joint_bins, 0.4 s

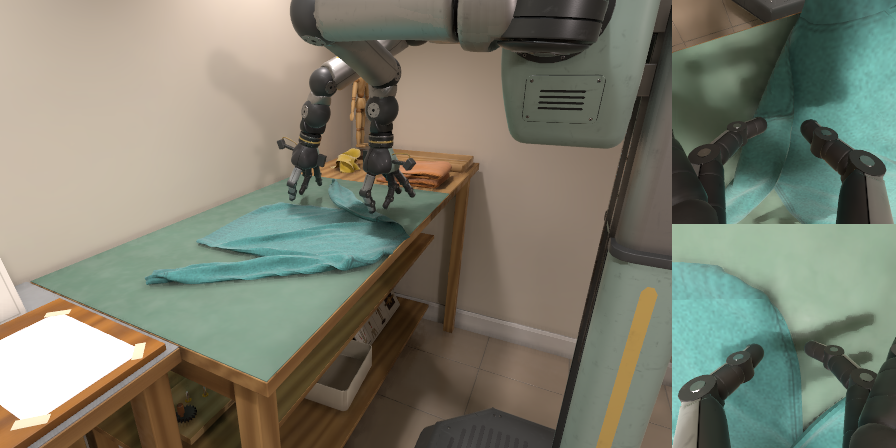R joints 98 14 -127 74 -48 3 -123, 685 -115 866, 28 3 -96, 12 -99 0, 38, tips 0 -29 145, 23 102 130, 0 27 147, -23 101 131. L joints 95 -5 -110 94 -69 3 80, 418 -87 876, 0 0 -100, 32 95 0, 31, tips 0 25 145, 23 -103 129, 0 -24 146, -23 -103 129. Torso joints 756. Base. Camera 34 819 1207, 46 -81 -36, -87 -49 -1

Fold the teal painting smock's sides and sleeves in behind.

125 130 125 130 134 128 119 77 128 128 128 128 128 128 128 128 128 128 128 128 117 129 130 122 125 119 170 65 128 128 128 128 128 128 128 128 128 128 128 128 136 128 128 128
